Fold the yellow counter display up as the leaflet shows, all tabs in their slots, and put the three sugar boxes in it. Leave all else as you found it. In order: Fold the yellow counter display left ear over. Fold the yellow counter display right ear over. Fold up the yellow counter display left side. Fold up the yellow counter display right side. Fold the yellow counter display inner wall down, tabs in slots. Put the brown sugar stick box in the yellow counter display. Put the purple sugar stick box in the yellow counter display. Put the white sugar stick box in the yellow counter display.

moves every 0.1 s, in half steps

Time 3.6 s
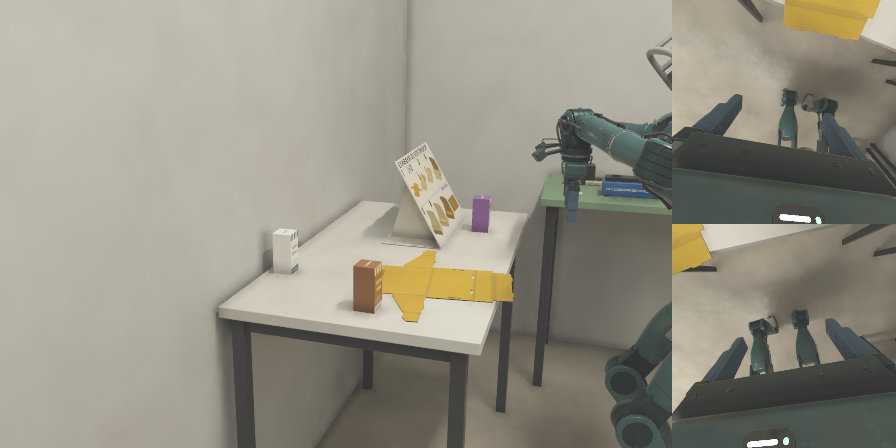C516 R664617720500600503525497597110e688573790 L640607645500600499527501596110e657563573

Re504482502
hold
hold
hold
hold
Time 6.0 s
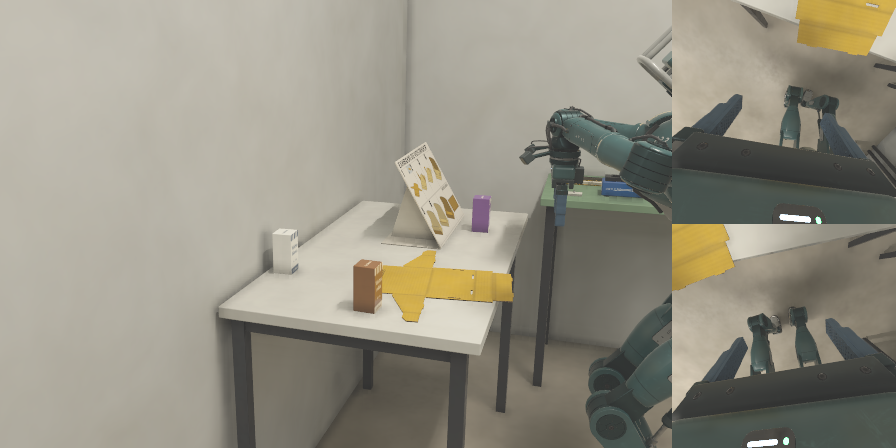C516 R653617710500600502525498597110e679571781 L629608635500600499527501596110e647563564

B521533501
B523535501
B524537501
B524537501
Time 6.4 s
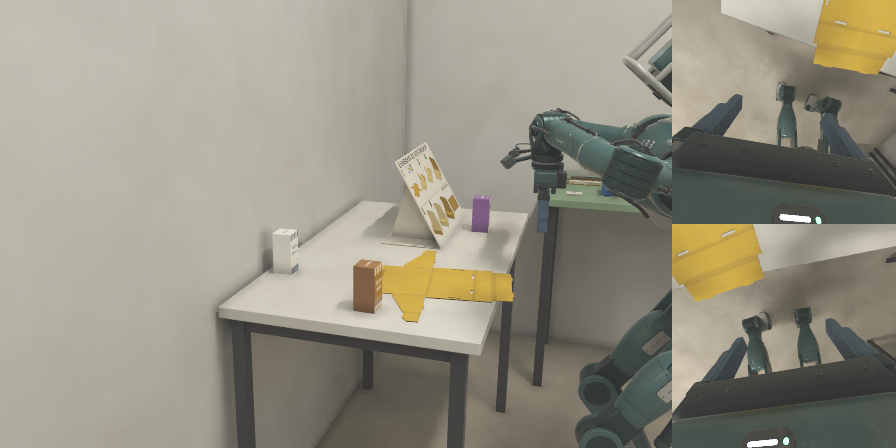C516 R639617698500600502525498597110e665571769 L616608623500600499527501596110e634563552

B523537501
B522536500
B521534500
B520531501
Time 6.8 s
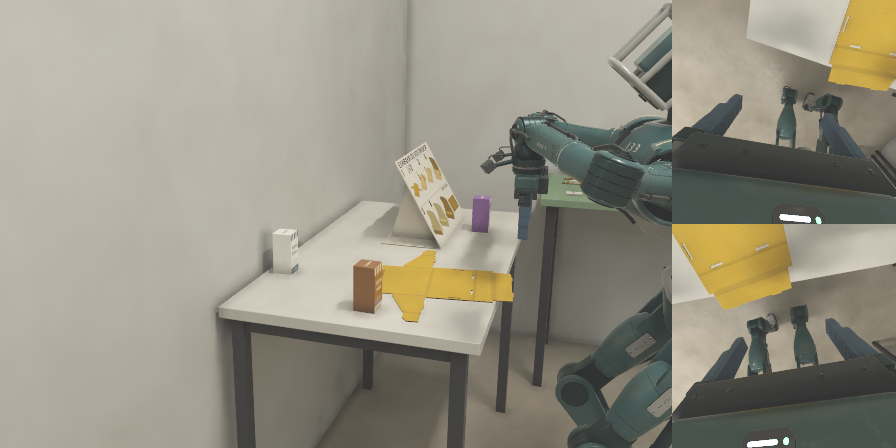C516 R625617686500600502525498597110e651571757 L602608610500600499527501596110e621563540

B518528501
B516524500
B513519500
B510515500
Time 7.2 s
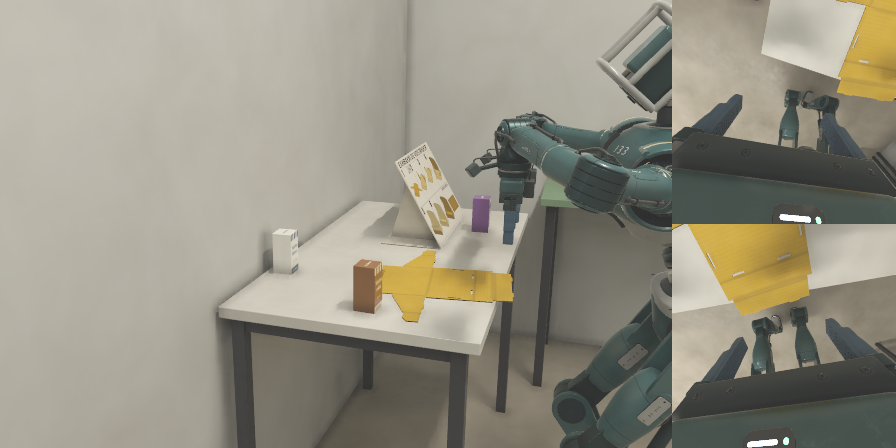C516 R616617678501600502525498597110e641571748 L593608603500600499527501596110e611563531

B506510500
hold
hold
hold
